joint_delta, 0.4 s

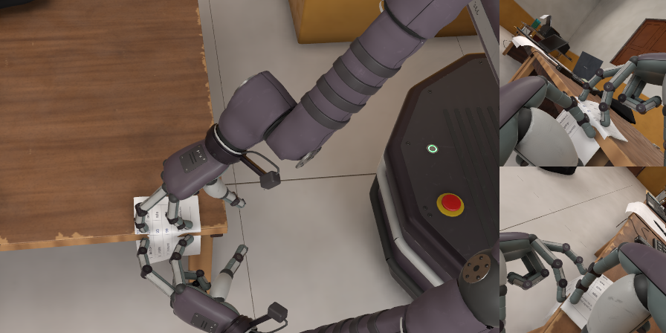R joints -46 86 -32 81 3 -5 26, 665 81 311, -1 0 -100, 97 24 -1, 108, tips 16 -37 132, 21 53 141, 4 120 141, -8 24 71, -22 27 64. L joints 44 109 28 46 -124 -64 96, 664 109 274, 0 -100 -9, -97 2 -25, 108, tips 16 37 131, 20 -52 141, 4 -120 141, -8 -24 71, -21 -27 64. Torso joints 152. Camera 730 756 1400, -13 -57 -81, -99 13 6

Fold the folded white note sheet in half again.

R510504505497496496497499t500499500i500500500m501500500r500499501l500500500 L500501500499500500501501t501500501i500499501m501499500r500500501l500500500
